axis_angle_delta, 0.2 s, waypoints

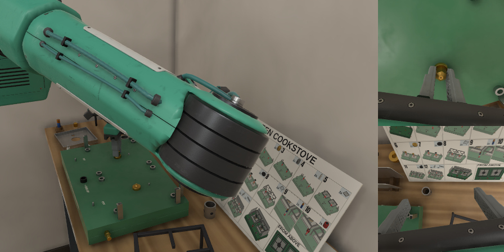R 480 -253 276, 54 7 -84, 13 -99 0, 110. L 363 198 85, 0 1 -100, 59 80 1, 18. Base. Camera 32 -901 717, 45 79 -42, 87 -48 3

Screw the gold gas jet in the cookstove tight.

right position: 0.0 0.0 0.0
left position: 0.0 0.0 0.0; rotation: 0.00 0.00 -1.00 19.0; gripper: 1.1
base: 0.0 0.0 0.0
